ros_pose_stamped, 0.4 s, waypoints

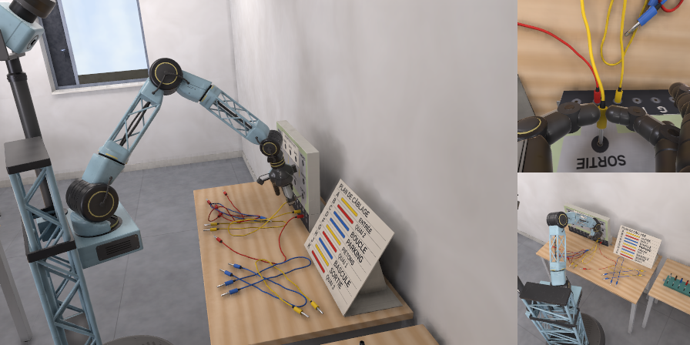R 796 -110 123, 26 1 -96, 33 94 11, 6, tips 0 -17 159, 30 95 176, 0 12 161, -30 95 176. Base. Camera -82 -1439 888, 45 81 -37, 86 -51 -7
pose: {position: {x: 0.7964, y: -0.1099, z: 0.1232}, orientation: {x: 0.175, y: 0.975, z: 0.031, w: 0.130}}
gripper: {position: 0.0056}
thumb: {thumb_x: 0.0000, thumb_y: -0.0166, thumb_z: 0.1589}
index: {index_x: 0.0303, index_y: 0.0946, index_z: 0.1761}
middle: {middle_x: 0.0000, middle_y: 0.0124, middle_z: 0.1608}
ring: {ring_x: -0.0303, ring_y: 0.0949, ring_z: 0.1763}
base: {forward: 0.0000, left: 0.0000, turn_left: 0.000}

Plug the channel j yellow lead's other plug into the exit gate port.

pose: {position: {x: 0.8023, y: -0.1124, z: 0.1206}, orientation: {x: 0.175, y: 0.975, z: 0.031, w: 0.130}}
gripper: {position: 0.0000}
thumb: {thumb_x: 0.0000, thumb_y: -0.0026, thumb_z: 0.1499}
index: {index_x: 0.0303, index_y: 0.0943, index_z: 0.1762}
middle: {middle_x: 0.0000, middle_y: -0.0086, middle_z: 0.1468}
ring: {ring_x: -0.0303, ring_y: 0.0948, ring_z: 0.1764}
base: {forward: 0.0001, left: 0.0000, turn_left: 0.000}
